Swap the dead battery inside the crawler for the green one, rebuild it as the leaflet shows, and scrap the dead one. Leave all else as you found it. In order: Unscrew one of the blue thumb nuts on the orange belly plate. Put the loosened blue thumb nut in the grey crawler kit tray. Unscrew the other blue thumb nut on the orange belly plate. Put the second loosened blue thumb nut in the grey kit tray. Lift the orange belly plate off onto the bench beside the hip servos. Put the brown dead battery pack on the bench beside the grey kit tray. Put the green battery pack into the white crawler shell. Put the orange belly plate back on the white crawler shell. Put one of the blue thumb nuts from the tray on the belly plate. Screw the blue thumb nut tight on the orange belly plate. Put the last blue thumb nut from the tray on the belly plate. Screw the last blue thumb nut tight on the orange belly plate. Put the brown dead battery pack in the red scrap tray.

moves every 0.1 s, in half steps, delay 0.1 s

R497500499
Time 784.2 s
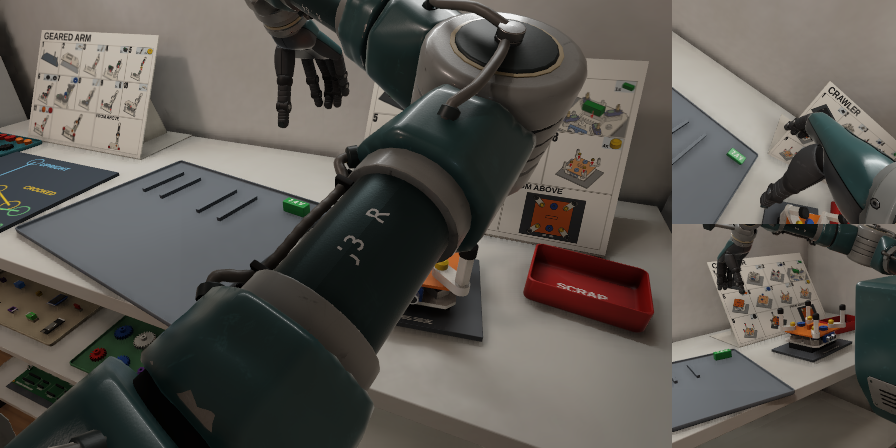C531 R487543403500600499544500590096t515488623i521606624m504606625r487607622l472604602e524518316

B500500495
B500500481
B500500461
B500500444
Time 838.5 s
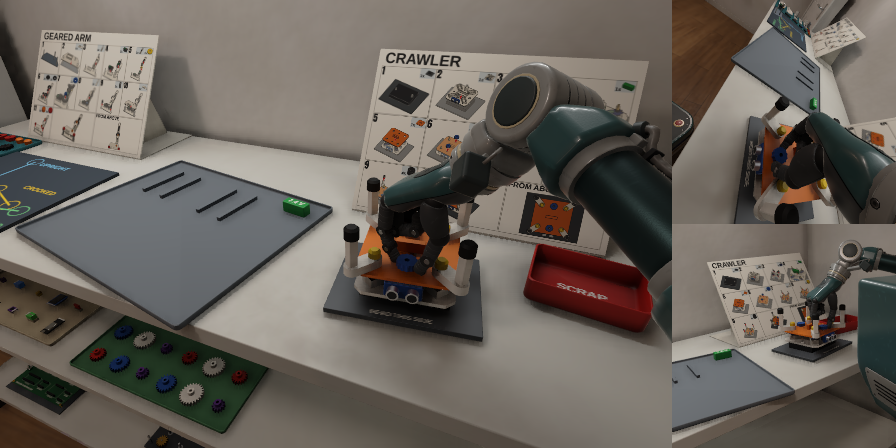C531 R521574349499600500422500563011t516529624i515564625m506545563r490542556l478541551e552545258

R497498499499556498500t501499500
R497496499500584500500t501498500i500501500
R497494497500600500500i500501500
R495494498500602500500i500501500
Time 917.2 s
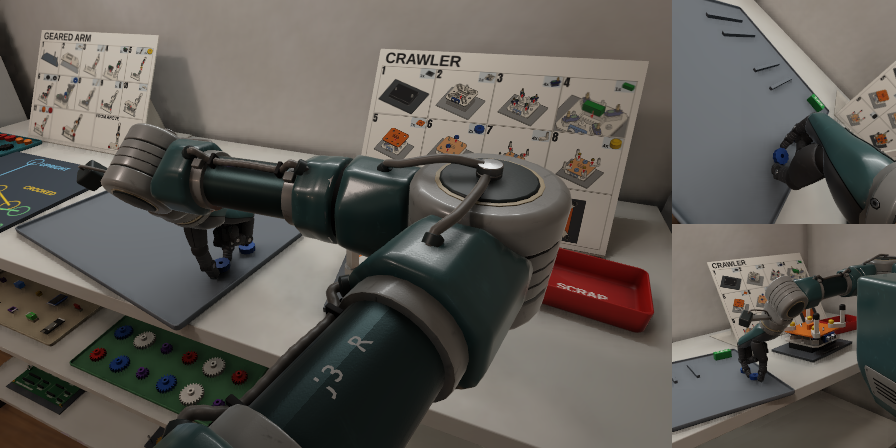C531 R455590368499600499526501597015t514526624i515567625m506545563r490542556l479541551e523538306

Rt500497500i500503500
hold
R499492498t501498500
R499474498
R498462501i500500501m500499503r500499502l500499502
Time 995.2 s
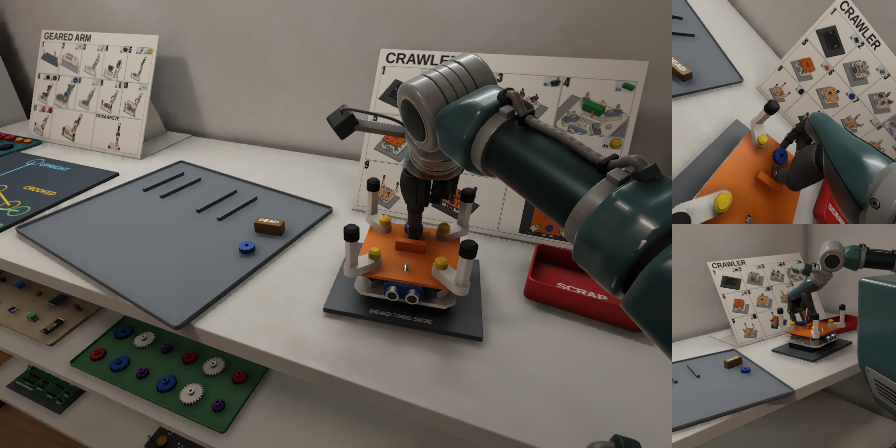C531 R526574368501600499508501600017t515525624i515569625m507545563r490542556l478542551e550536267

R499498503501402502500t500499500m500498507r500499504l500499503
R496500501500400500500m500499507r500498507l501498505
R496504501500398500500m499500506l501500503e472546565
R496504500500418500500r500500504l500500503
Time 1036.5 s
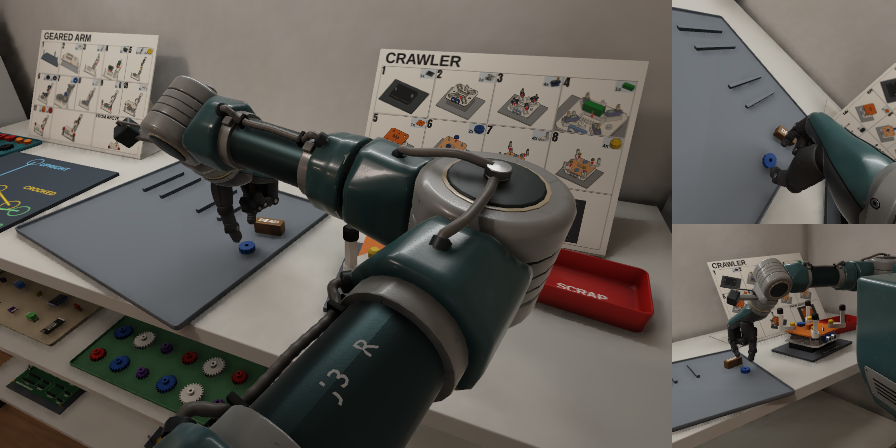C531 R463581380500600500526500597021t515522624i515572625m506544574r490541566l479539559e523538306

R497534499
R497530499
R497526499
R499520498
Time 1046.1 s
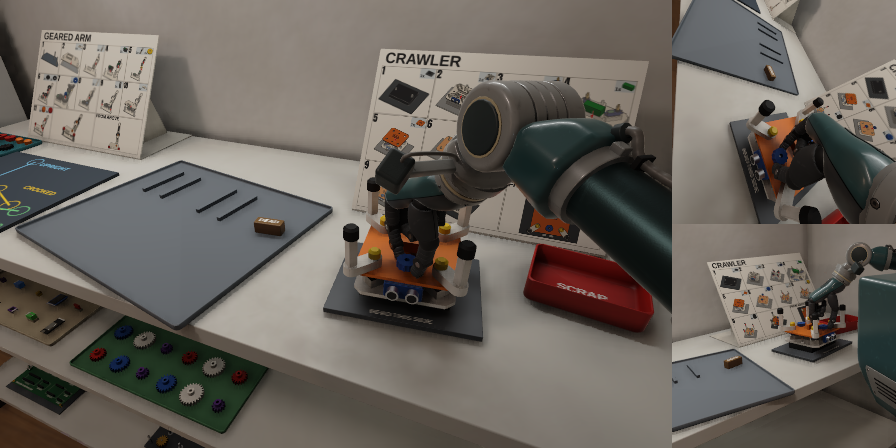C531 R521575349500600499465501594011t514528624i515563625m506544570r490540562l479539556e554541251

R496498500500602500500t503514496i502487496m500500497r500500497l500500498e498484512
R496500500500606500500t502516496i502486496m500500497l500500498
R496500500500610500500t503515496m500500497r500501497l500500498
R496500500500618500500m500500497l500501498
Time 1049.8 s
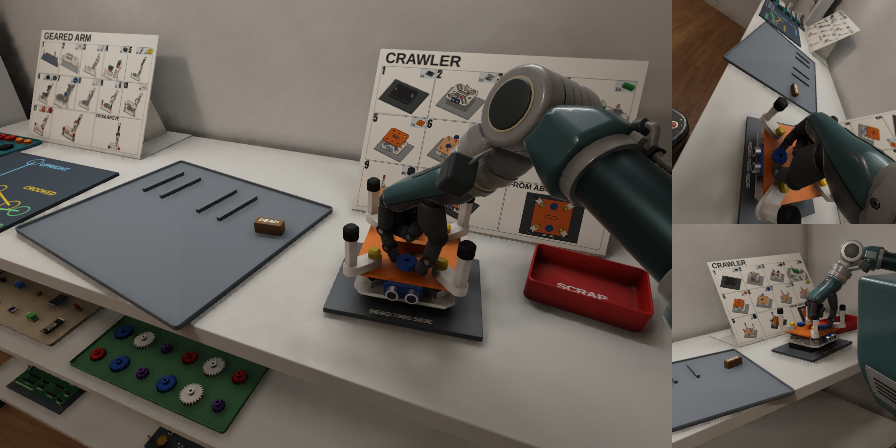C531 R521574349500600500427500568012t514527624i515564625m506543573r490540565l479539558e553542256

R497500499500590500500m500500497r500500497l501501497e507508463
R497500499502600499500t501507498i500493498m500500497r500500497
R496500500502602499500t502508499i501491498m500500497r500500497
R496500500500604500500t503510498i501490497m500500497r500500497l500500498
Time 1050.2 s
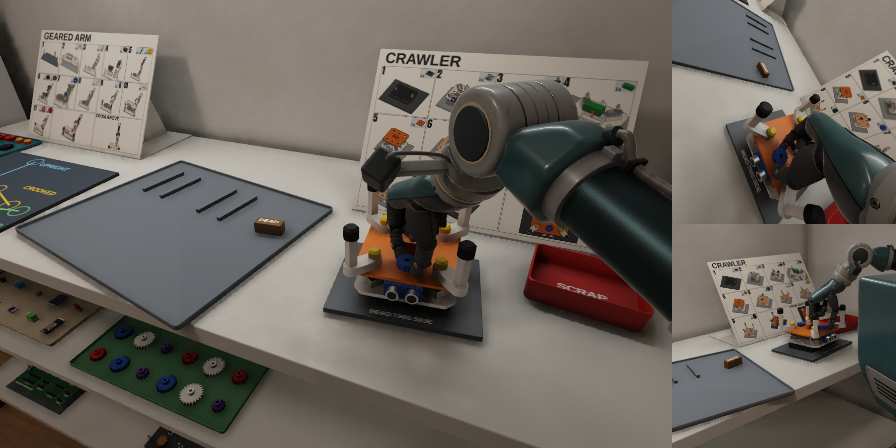C531 R521574349501600500482500598011t514527624i515563625m506543569r490540561l479540555e554540249

R496500500501606502500t503511498i502489497m500500497l500500498
R496500500500610500500t503513497i502487496m500500497r500501498
R495500498500616500500t503515496i502486496m500500497l500501499
R495500498500624500500i502485495m500501498r499501498l500501499
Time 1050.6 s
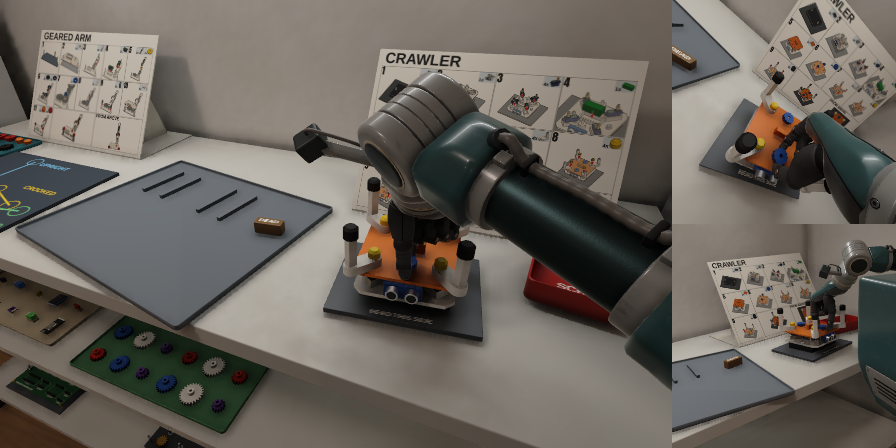C531 R521574348500600500546500589011t514528624i516563625m506544566r491540558l479540553e553537256

R495500498499626498500m500501498e459446602
R495500498497616499500m500501499r499501499l500501499e449412589
R495498498497574497500e464428551
R497498497497530499500
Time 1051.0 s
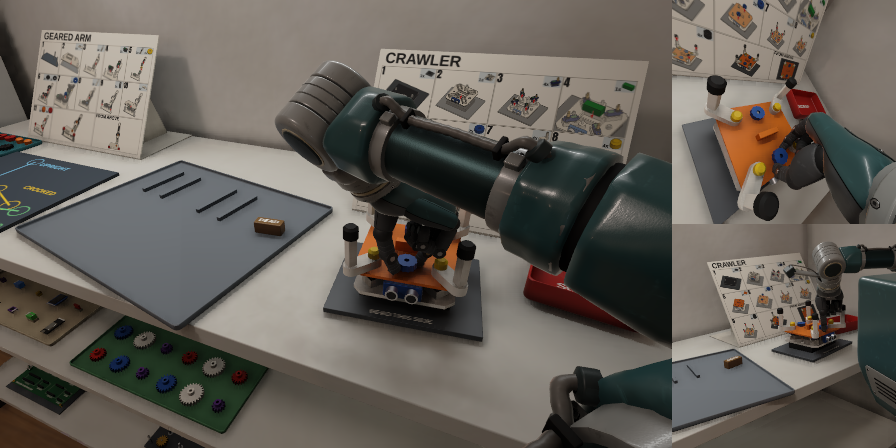C531 R521574348500600501597500525011t513528624i516563625m506545563r490541557l478541552e546526274

Rt505514496r500502499
hold
R496500500
hold
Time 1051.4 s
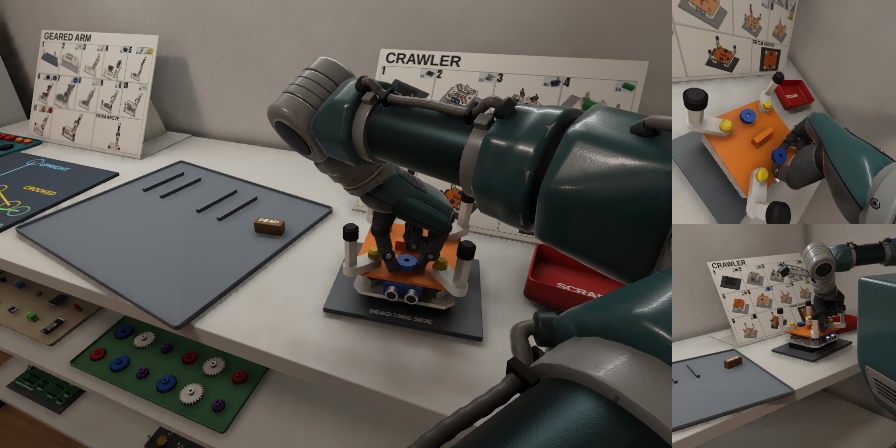C531 R521574348500600500599500512011t515528624i516563625m506545563r490543556l478542551e544523277

hold
R494500500
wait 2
R496500500500498500500t501513497i502486496
R496500501500486500500t501506498i501493498e503486486
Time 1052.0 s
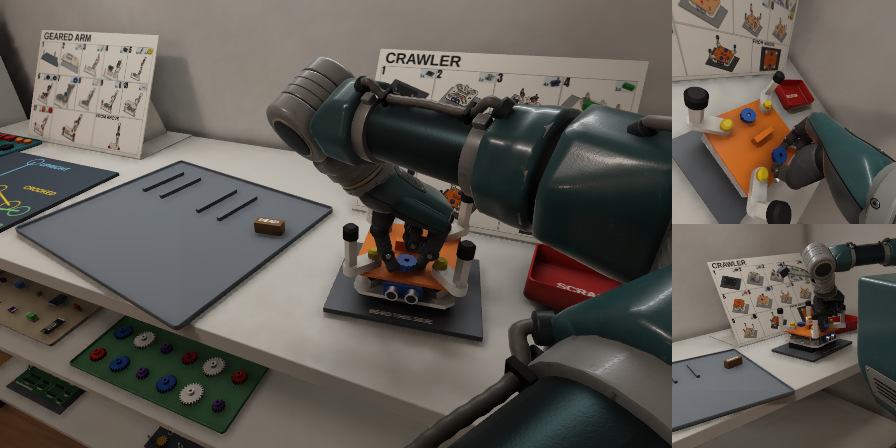C531 R521574348500600500599500512011t516529624i515564625m506545563r490543556l478542551e543523277

R498498501500470500500t500499500i500499500e507474469
R498496501500432500500i500501500
R499496503500398500500t500498500i500501500
R498496501500380500500t500498500i501501500
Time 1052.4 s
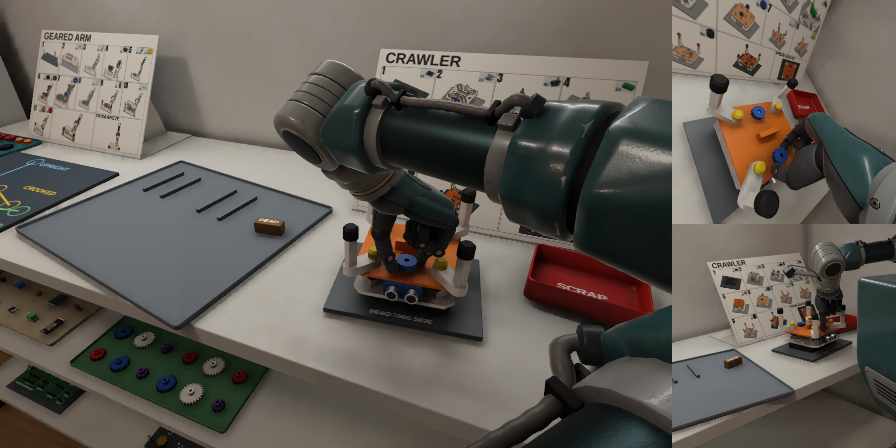C531 R521574348500600500590500544013t516527624i515566626m506545563r490543556l478542551e545520271

R498496501500380500500t500497500i501502500
R496496501500388500500
R497498503502396499500t500499500e516532438
R499498503503402501500i500502500m500499505r500499502l501498502
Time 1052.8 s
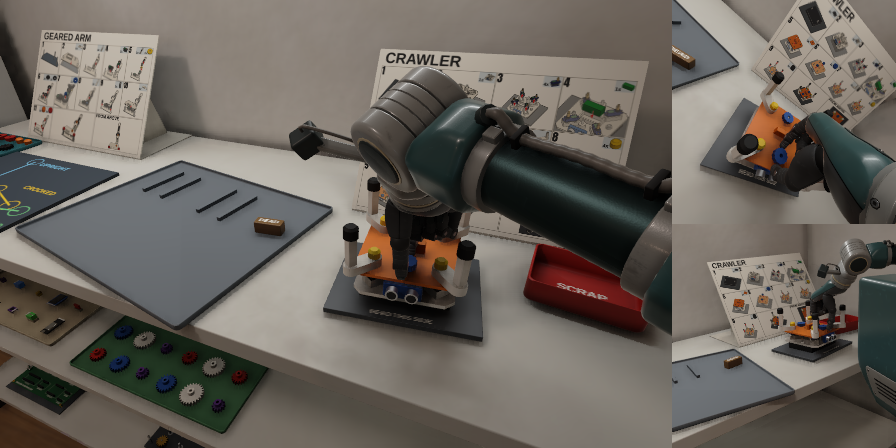C531 R521574348501600499530501595017t516524624i516568626m506545563r490543556l478542551e552527253

R501498502501404502500i499502500m500499506r500498506l501498506
R498498501501406502500m500500506r500499504l500499504
R496502501500402500500m500500506r500499503l500499503e502558527
R496504501500396500500m500500505r500498503l500500502
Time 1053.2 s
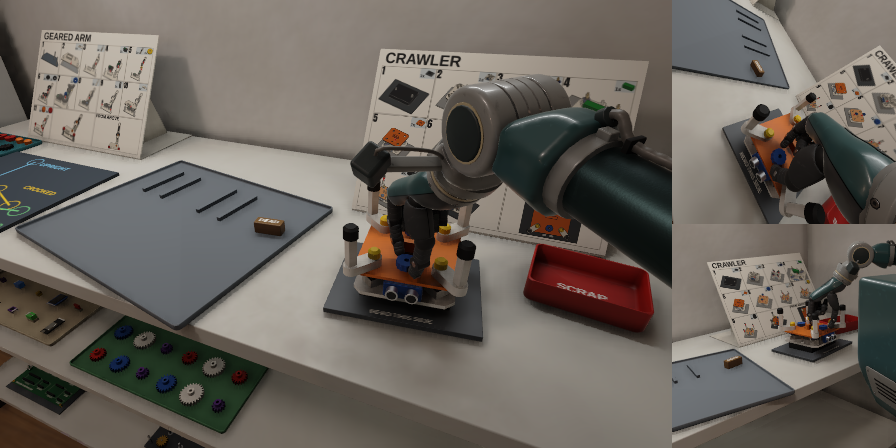C531 R521574349501600500464500593018t516524624i515570626m506544569r490541561l479540556e553533248

R497506499500408500500m500499504r500498504
R497502499501446502500m500500502
R497500497500480500500r500500502l500500502
hold
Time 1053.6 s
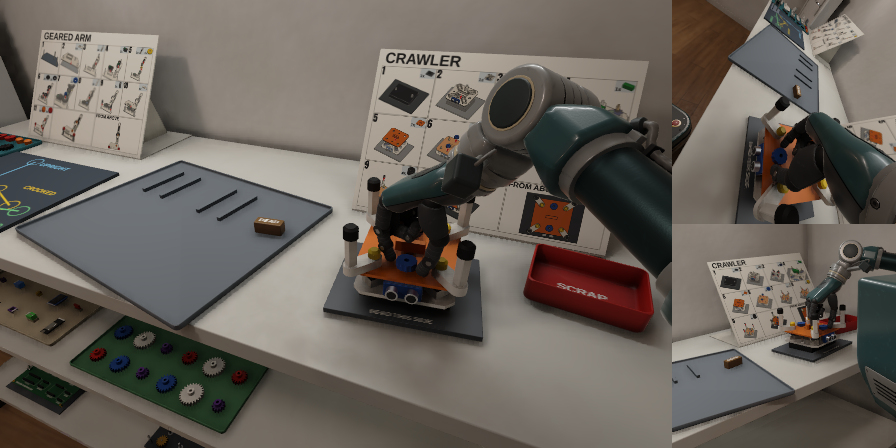C531 R521575349500600500422500563017t516524624i515570626m507543574r490539564l478540557e553542257

Rr500501501
Rr500501501l501500501
hold
R500500500
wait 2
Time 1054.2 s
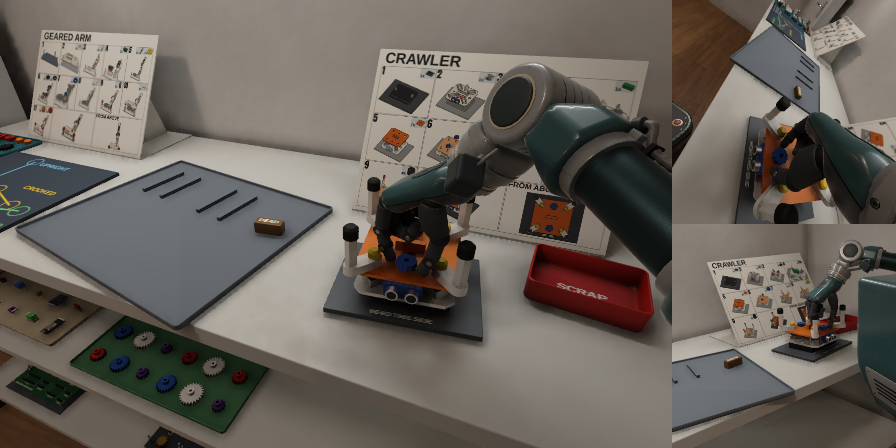C531 R521574349500600500422500563017t516524624i515570626m507543574r490540566l479539559e553542257

hold
R498498501500502500500t500503501i500495500
R496498500t499504501i500494500
R496498500500504500500t499504500i500494500
R496500500500508500500t500502499i500498499
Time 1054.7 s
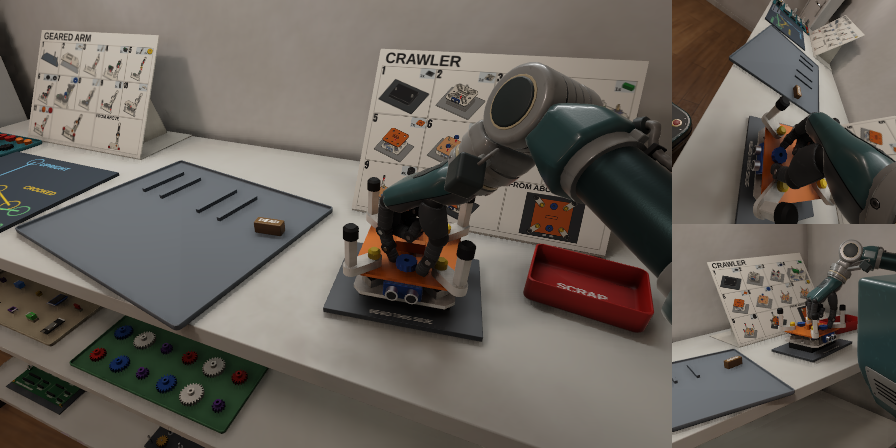C531 R521574349500600500423500564013t515527625i515566626m507543574r490540566l479539559e553542257

R498500501500514500500t501507498i501493498m500500499r500500499l500500499
R498500501500526500500t501513496i502487496m500500497r500500497l500500497
R497500499499554498500t501516495i502484495
R497498499500582500500t502516496m500500497r500500497e507510463
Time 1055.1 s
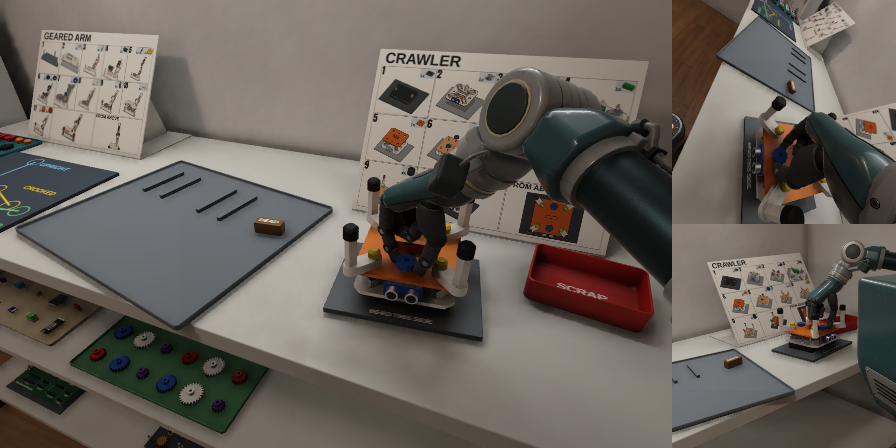C531 R521575349500600500433500574010t515528624i516564625m507543572r490540564l479539558e553541255

R497498499502596499500t502515496m500500497r500500497l501501498
R498500501502600499500m500500497l501501498
R496500500500602500500m500500497r500500497l501501498
R496500500500604500500m500500497r500500497l500500498e496484527
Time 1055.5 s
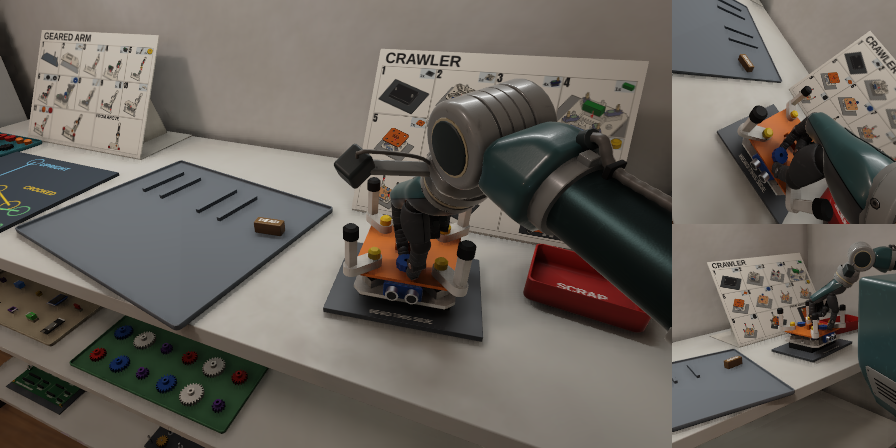C531 R521575348501600500493500600010t515529624i515564625m507544569r490540561l479540555e554540249

R497500499500608500500
R497500499500614500500t503515496m500500497r500501497l500500498
R497500499500622500500
R497500497500626500500e462454604
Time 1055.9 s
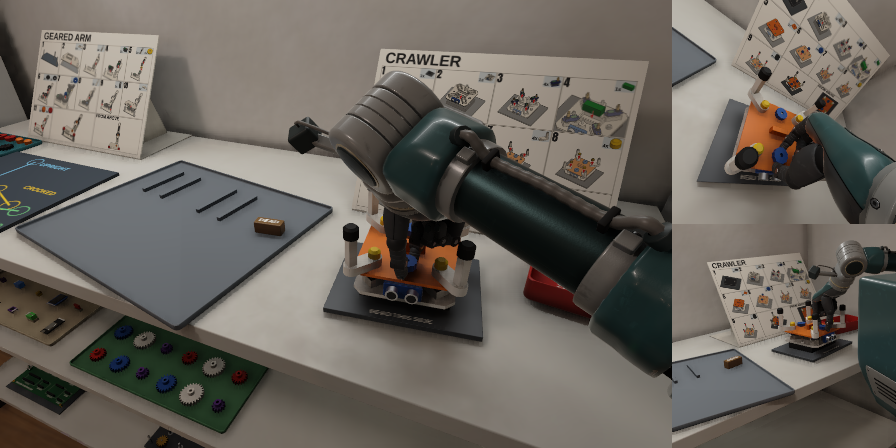C531 R521575348500600500565500576010t514529624i515564625m507544565r490540558l479540553e552537258

R497500497497624499500i502486496m500501498r499501499l500501499e450410595
R497500497497592499500e456418567
R499498496499546498500
R499500498r500502499
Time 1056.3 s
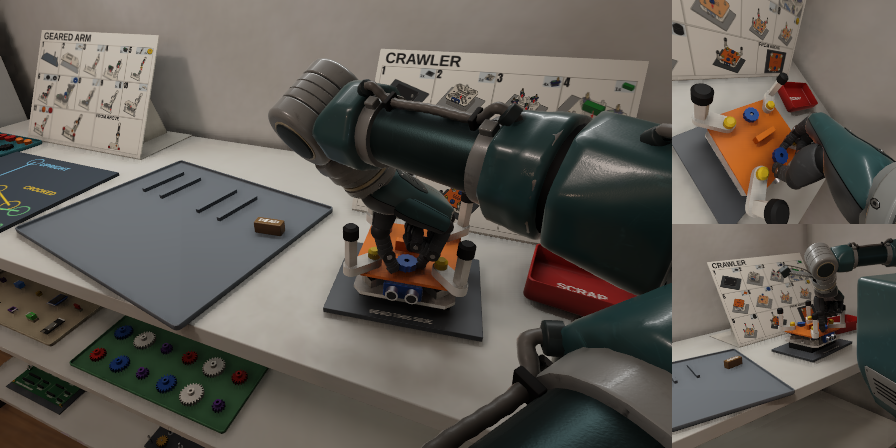C531 R521575348500600501599500514011t514529624i515564625m507545563r490541557l478541552e544524276

R499500498
hold
R496500500497500499500
R496500500497496499500t502510497i502491497e499492498
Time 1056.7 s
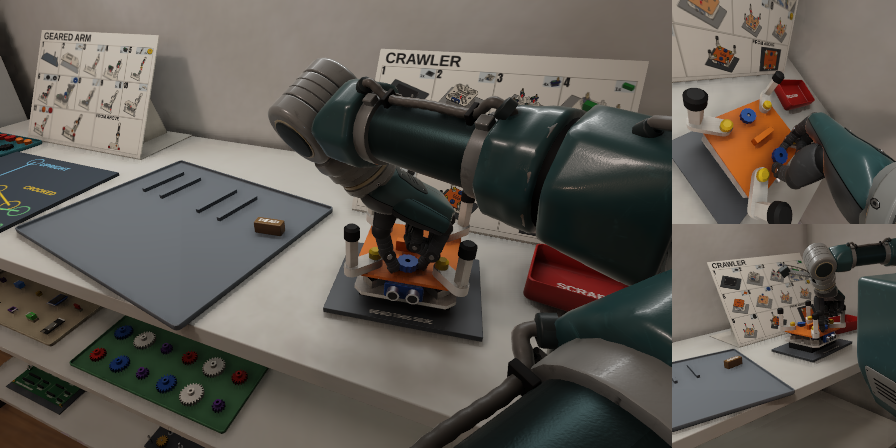C531 R521575348500600501599500512011t515529624i515564625m507545563r490543556l478542551e544523277

R496498501500484500500t500502500i500498500e501480487
R496498501500462500500t500499500i500501500e508474467
R499496503500426500500t500498500i500501500
R497496503498394501500t500498500i500501500
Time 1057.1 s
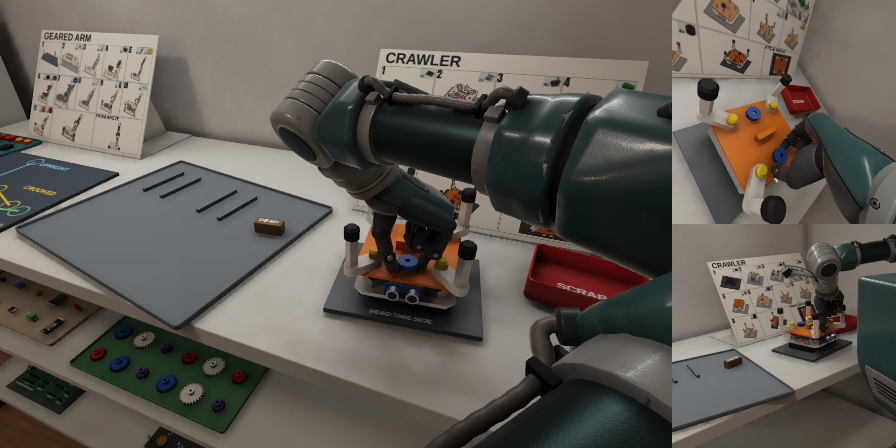C531 R521574348500600500592500538014t515527624i515566626m507545563r490543556l478542551e545519270

R498496501500380500500t499498500i500502500
R498496501500380500500t500497500
R496496501502388499500t500498500
R497496503503396501500i500502500m500499505r500498503l500499502
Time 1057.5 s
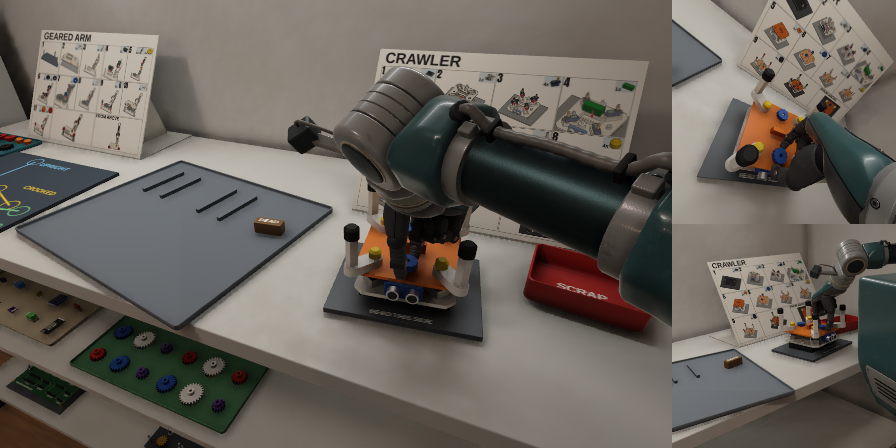C531 R521574348501600499544501590017t515525624i515568626m507545563r490543556l478542551e551524256

R499498503501402502500m500498507r500499503l501498506
R499498503501406502500m500498508r500498507
R497498503501406502500m500500503r500499504l500499502
R496500501500402500500m499500502l500500502e502572532
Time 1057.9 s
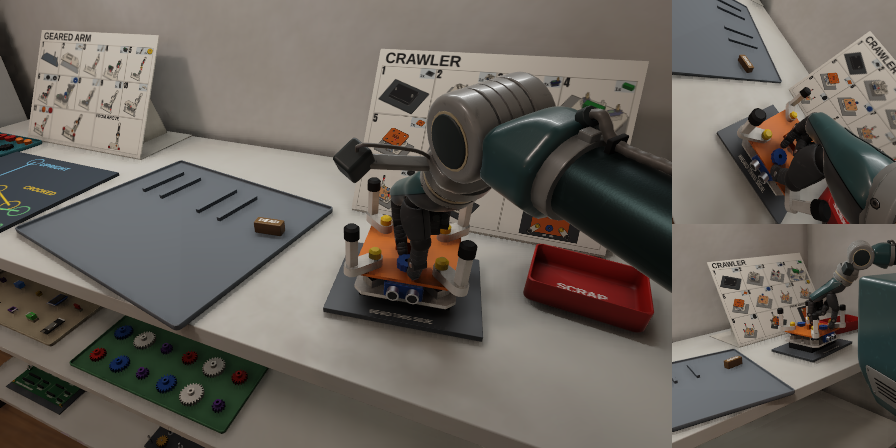C531 R521574349500600499477501597017t515524624i515570626m507542570r490541561l479539557e553532248

R496504500500396500500m499500502r500500502l500500502e495586553
R497508497501414502500
R497502499501452502500m500500502r500500502
Rm500501502r500500502l501500501
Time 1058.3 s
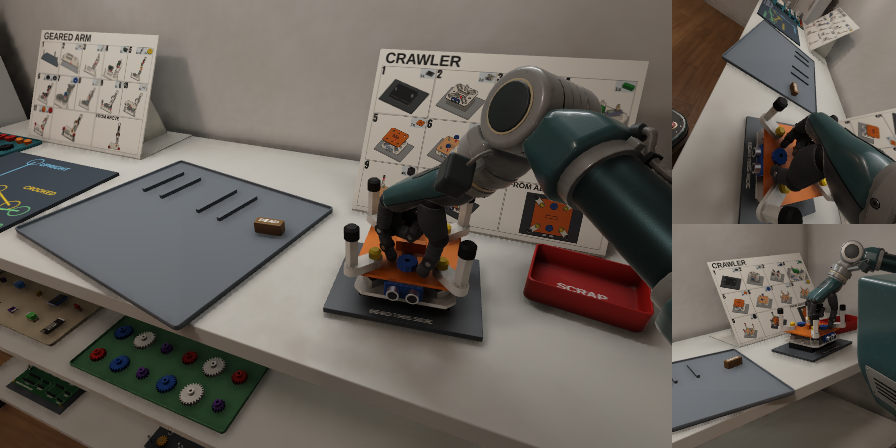C531 R521575349500600500424500565017t515524624i515570626m506542572r490541564l478539559e553545257

hold
hold
Rt500505500i500494500
R498500501501502497500
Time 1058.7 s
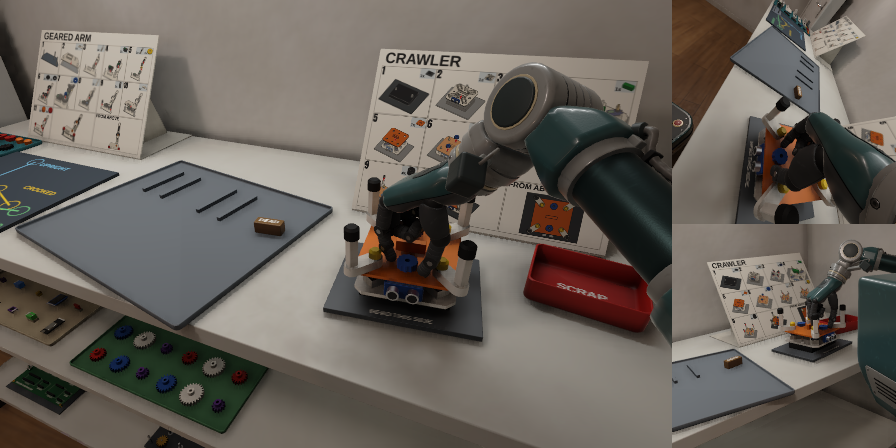C531 R521574349500600500422500563018t515524624i515570626m506543574r490541565l479539559e553545258

R497500499501506497500i500494500
R496498500500508500500t500501500
R496500500500514500500t500506499i501493498m500500499r500500499l500500499
R498500501500526500500t501512497i502487496m500500497r500500497l500500497
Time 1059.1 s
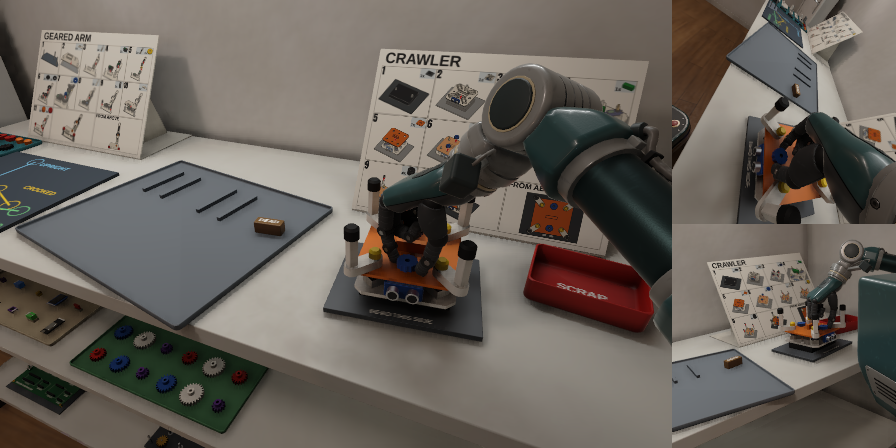C531 R521574349500600500425500566013t515527625i515565626m506543574r490541565l479539559e553545257

R498500501500554500500t502516495i502485495
R497500499500582500500t503513496i502489496m500500497r500500497
R497500499502596499500t503510498i501492498m500500497r500500497l501501498
R497500499502600499500t502508498i501493498m500500497l501501498
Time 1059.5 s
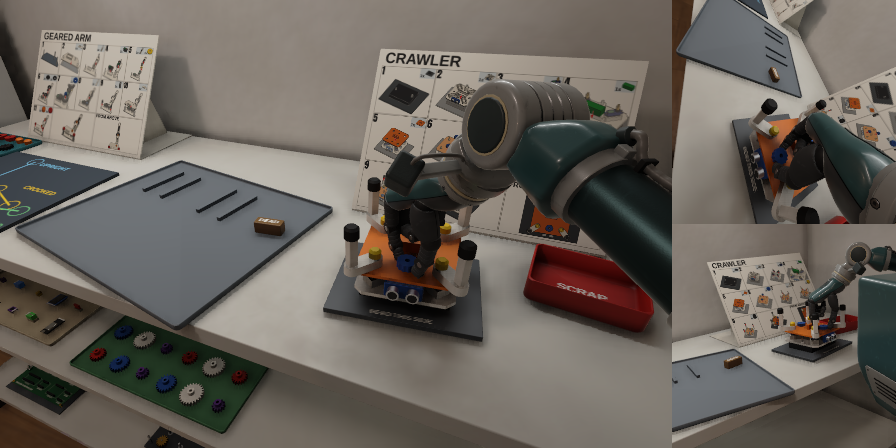C531 R521575348501600500468501595010t514528624i516564625m506543570r490541562l479540556e554542250

R496500500500600500500t503510498i501491498m500500497r500500497l501501498
R496500500500604500500t503512497i501489497m500500497l500500498
R496500500500608500500t503514496i502487496m500500497r500501497l500500498
R496500500500614500500t503515496i502485495m500500497l500500498
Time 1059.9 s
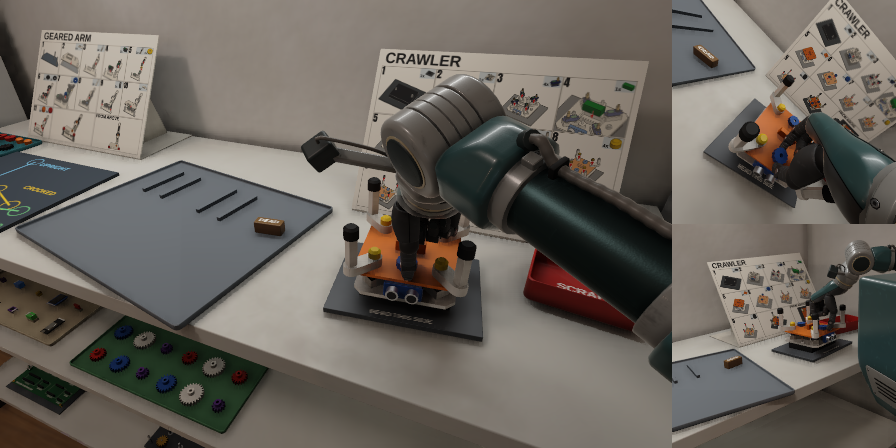C531 R521575348500600500530500595010t514528624i515564625m506543566r490541559l479540554e554538251

R497500499500622500500t503516496i502484495l500501498
R495502498499626498500t504516496m500501498r499501498e463456603
R495502498497626499500e449414598
R497500497497592497500m500501499r499501499l500501499e454416568
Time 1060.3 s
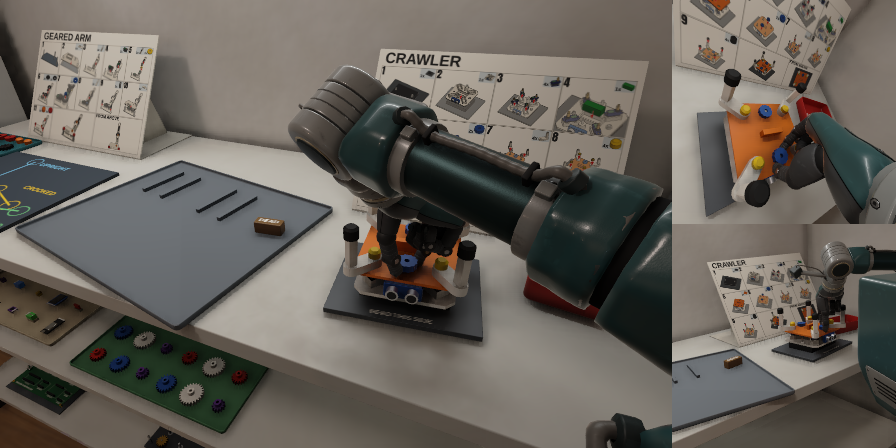C531 R521575348499600501591500541010t514529624i515563625m506544563r490542557l478541552e549532268

R497500497497544497500
hold
Rt504515496i502485496r500501500
Rt503509498i501491498
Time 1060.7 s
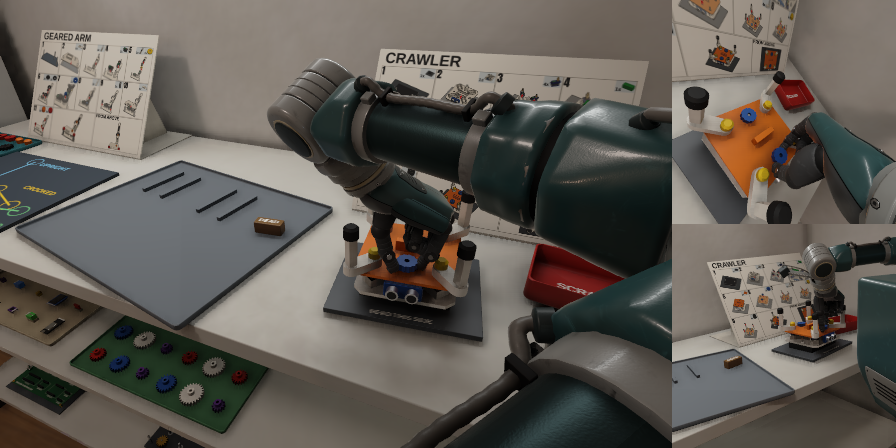C531 R521575348500600500599500512011t515528624i515563625m506545563r490543556l478542551e543522277

Rt502508498i501493498
R498500501500500500500t502507498i501493498
R498500501500492500500t500503499i500497499e501488491
R496500501500478500500t500501500i500499500e503474480
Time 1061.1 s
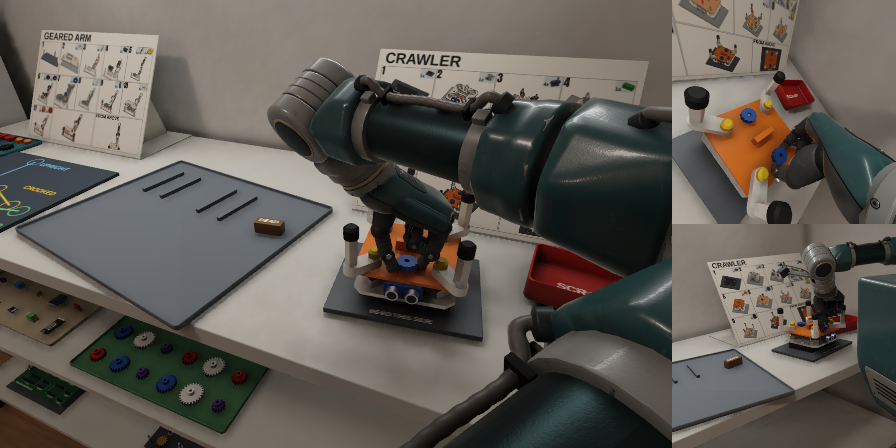C531 R521575348500600500599500513012t516528624i515564625m506545563r490543556l478542551e543522277

R496498501500444500500t500499500i500501500
R497496503500406500500i500501500
R498496501500384500500t500498500i500502500
R498494501500378500500t500496500i500503500
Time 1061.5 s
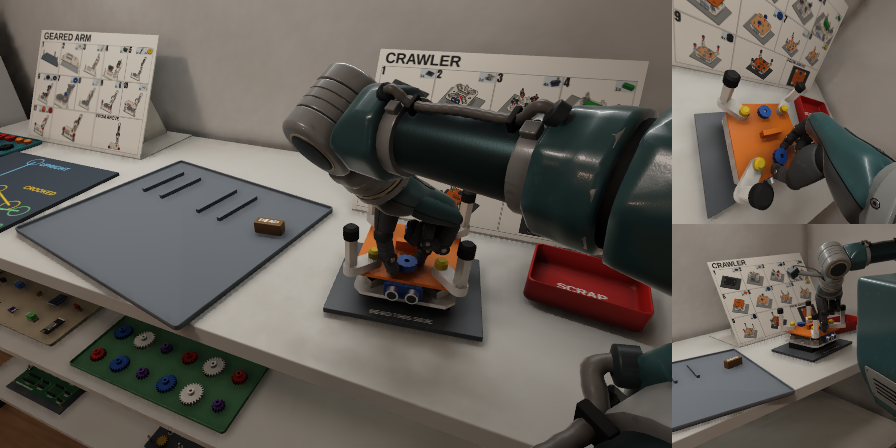C531 R521574348500600500582500557014t516526624i515566626m506545563r490543556l478542551e546520268

R497496503500384500500i500503500
R497496503502394499500t500498500i500503500m500499502r500499502l500499501e518534432
R499498503502402499500m500499506r500498503l500498504
R498498501501404502500m500498507r500498507l501497504
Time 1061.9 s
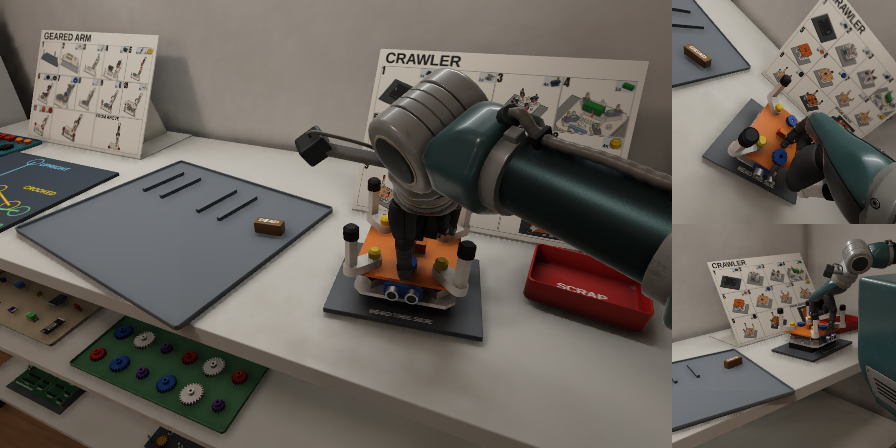C531 R521574349501600499518501598019t516523624i515570626m506544564r490542557l478541551e552527251

R498498501501406502500m500499507r500500504l501499505
R498498501501404502500m500500502r500500503e505560517
R496502501500398500500t499501500i500499500m500500502r500500502l500500503e501586545
R496506500500400500500m500500502r500500502
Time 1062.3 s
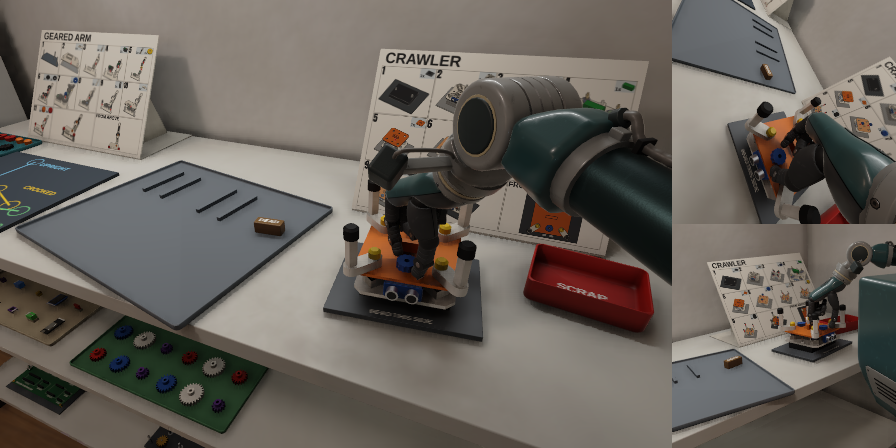C531 R521574349501600500453501588019t516523624i515571626m506543571r490541562l478540557e554535249

R496506500501432502500r500500502l500500502
Rr500500502
Rm500501502l501500501
R499498498r500499501
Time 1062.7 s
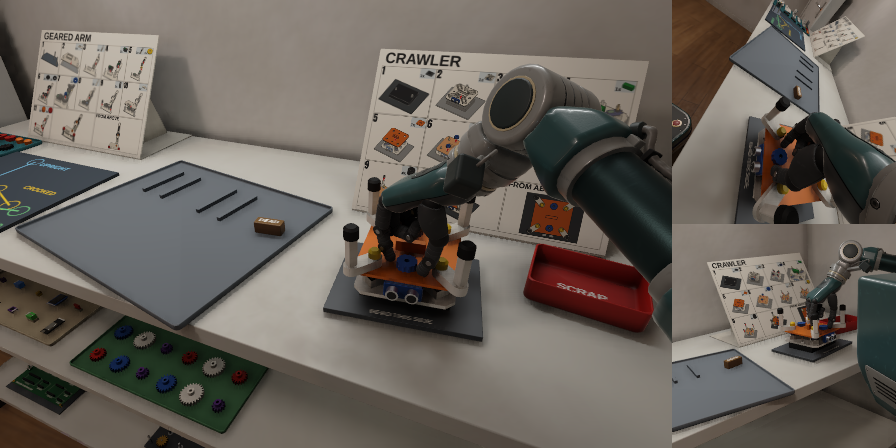C531 R521575349500600500422500563017t515524624i515570626m506542573r490541565l478540559e553544258

Rr500499501
Rt500503500i500496500
Rt500505500i500493500
R498500501499502498500
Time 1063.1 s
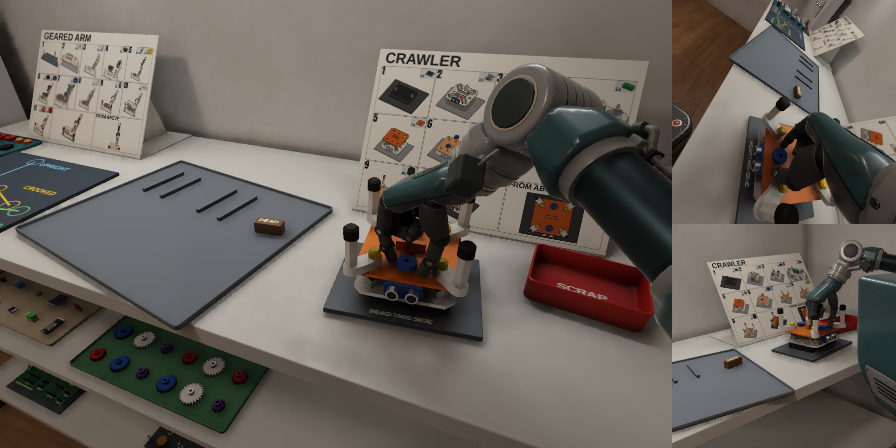C531 R521575349500600500423500563015t515525624i515568626m507543574r490540566l479539559e553544257

R498500501499504498500t500504500
R497500499499508498500i501494498
R497500499500514500500t501509498i502489497m500500498r500500498l500500498
R497500499500526500500t502515496i503484495m500500497r500500497
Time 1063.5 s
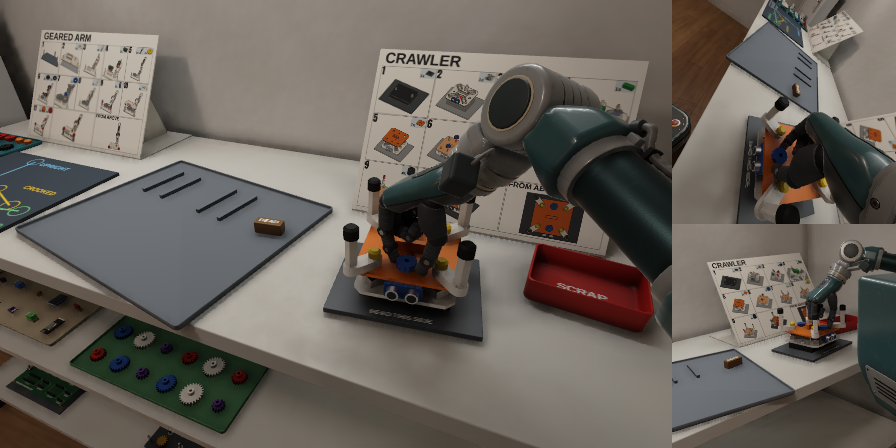C531 R521575349501600500425501566012t514527625i515565626m507543574r490540566l479539559e553544257

R498500501500554500500t502516495i502484495m500500497l501500497
R497500499500582500500t502516495i502483494m500500497r500500497
R497500499502596499500t503516495i502484495m500500497r500500497l501501498
R497500499502600499500m500500497l500500498
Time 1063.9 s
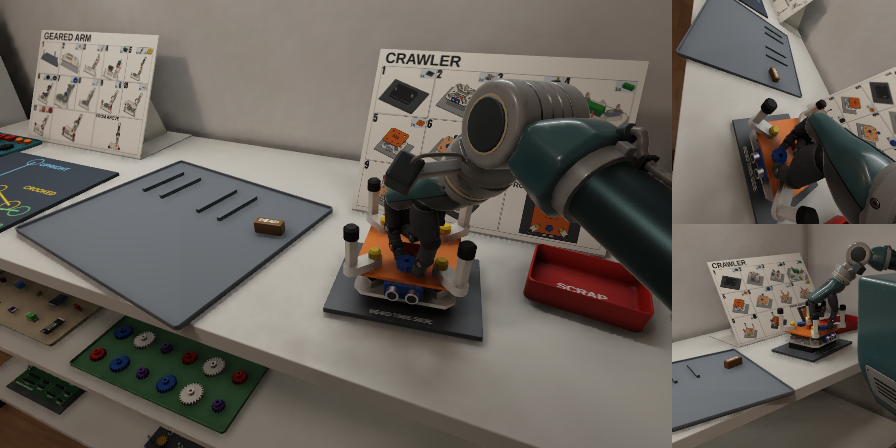C531 R521575349500600499460501592010t514529624i515563625m507543570r490540562l479539556e554542251

R496500500502600499500m500500497r500500497l500500498
R496500500500604500500
R496502500500608500500m500500497r500501497l500501498
R496502500500614500500
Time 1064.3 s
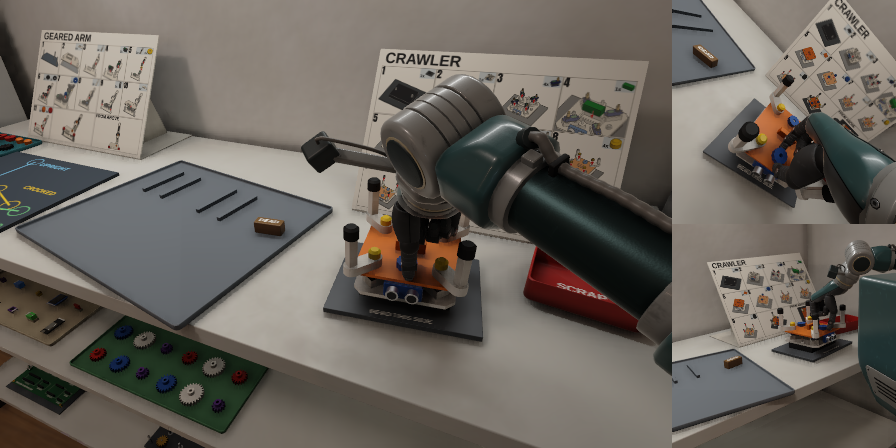C531 R521575348500600500530500595010t514528624i516563625m507544567r490540559l479540554e553536251

R496502500500622500500m500500497r500501498l500501498
R495502498497626499500e462460605
R498500501500480500500e505504481
Rt505516496m500501499r500501499l500501499
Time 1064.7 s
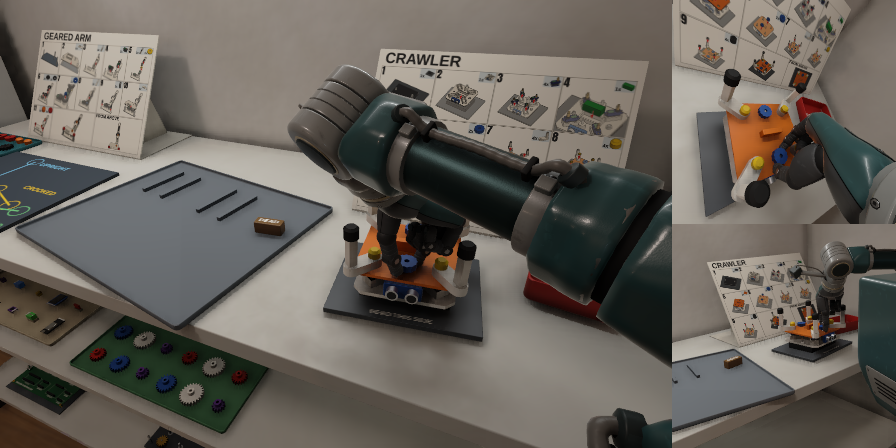C531 R521575349499600500583501555010t512528624i515563626m507544564r490541557l478541552e549531267

hold
hold
Rr499501499
hold
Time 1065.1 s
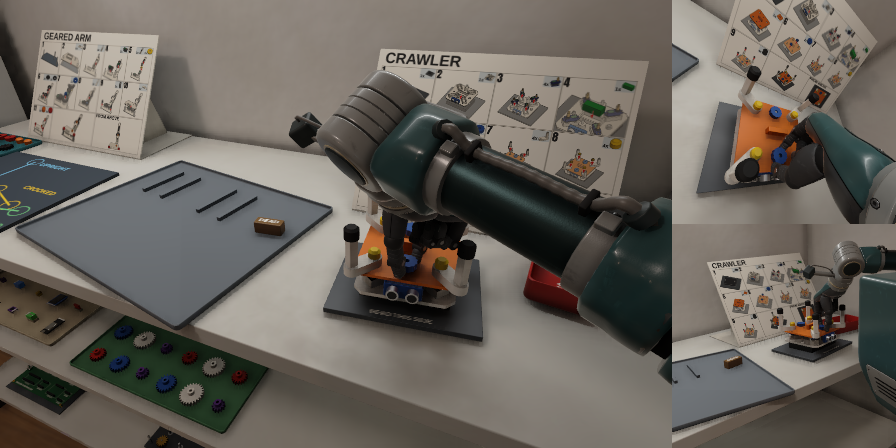C531 R522575348499600501567500574011t516528624i515563625m507544563r490542556l478542551e552534260

R496500500
R492500501499506498500
R491500504497516497500
R491500504497522499500
R492500501498528501500
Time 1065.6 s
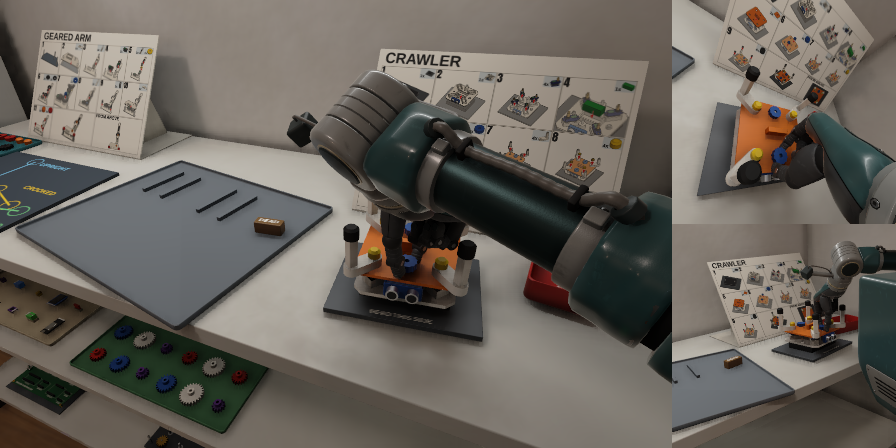C531 R521575348500600500571500571011t515528624i515563626m507544563r490542556l478542551e551533262

R494500500500532500500
R494502500500536500500
R494502500500540500500e487494533
R494502500498540501500e485480532
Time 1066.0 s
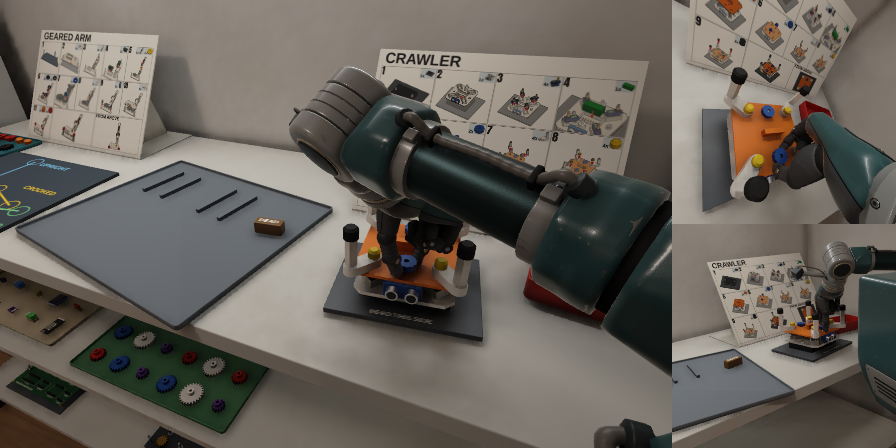C531 R521575348500600500584500554011t513528624i515563626m507544563r490542556l478542551e549532268

R494500500497530499500
R494500500497522499500e490478517
R496502500500518500500e490478513
R496502500500516500500t506516496r500501500
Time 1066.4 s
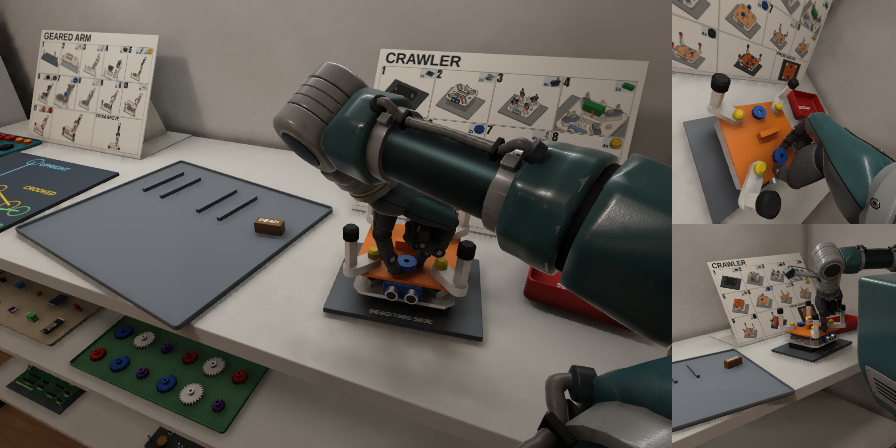C531 R521575348501600500594499534011t513528624i515563626m507544563r490542556l478542551e546528273

R496502500500516500500e493486509
R496500500498518501500e491478510
R494502500498520501500e486472514
R494502500498522501500e484470515
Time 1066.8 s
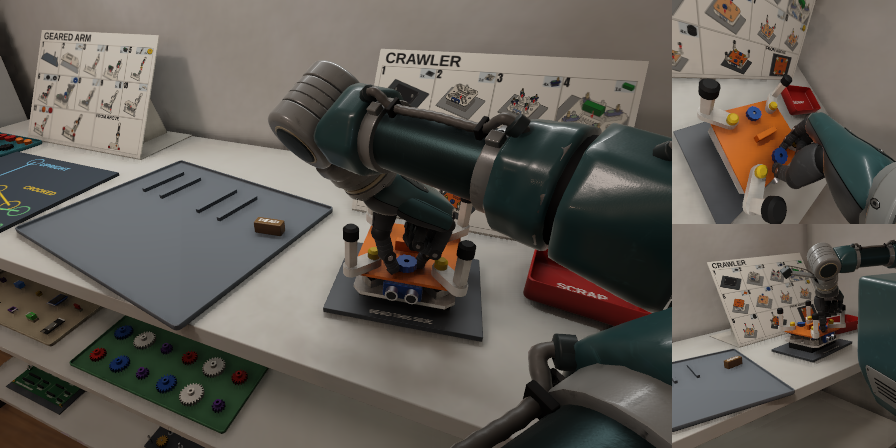C531 R521575348501600500597499523011t514528624i515563626m507544563r490543556l478542551e545524275

R496502500500516500500
hold
hold
hold
